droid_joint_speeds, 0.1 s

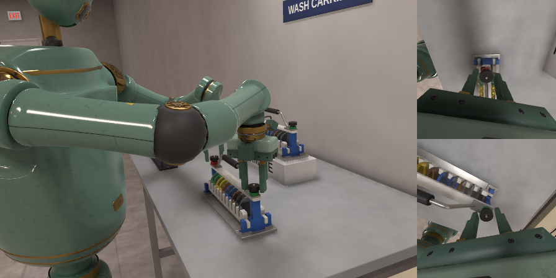R joints 85 5 -83 78 -139 113 150, 485 23 128, 0 0 -100, 90 -43 0, 36. L joints 46 56 -41 128 124 -138 -150, 371 270 128, 1 0 -100, 98 18 1, 36. Torso joints 357. Base. Camera 466 -705 434, -11 96 -24, 99 9 -8

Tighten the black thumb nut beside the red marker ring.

[0.10, 0.00, -0.13, 0.01, 0.20, -0.14, -0.84, 0.62, 0.13, 0.09, -0.17, 0.02, -0.10, 0.21, 0.81, 0.62, 0.000, 0.000, 0.000, 0.00]
